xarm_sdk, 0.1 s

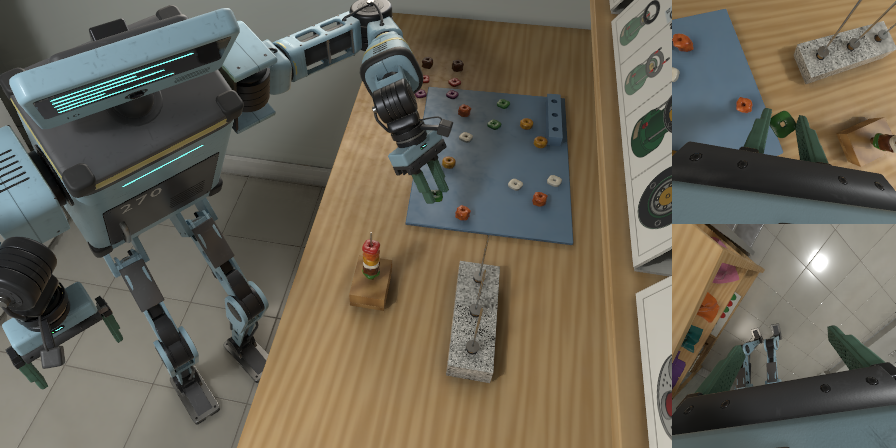R 431 -291 243, 0 0 -100, 0 -100 0, 110. L 465 433 125, 57 6 -82, 11 -99 0, 33. Base. Camera 1048 -246 1055, -53 38 -76, 62 78 -4
right.set_servo_cartesian([431.4, -290.8, 242.6, 179.9, -0.1, 0.0])
right.set_gripper_position(850)
left.set_servo_cartesian([465.1, 432.8, 125.4, 179.7, -34.7, 6.7])
left.set_gripper_position(256)
base.move(0.0, 0.0, 0.0)

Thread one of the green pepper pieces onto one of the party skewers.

right.set_servo_cartesian([431.4, -290.9, 242.6, 180.0, -0.1, 0.0])
left.set_servo_cartesian([507.2, 404.1, 146.9, 179.8, -34.9, 9.6])
left.set_gripper_position(206)
base.move(-0.1, 0.1, 0.0)
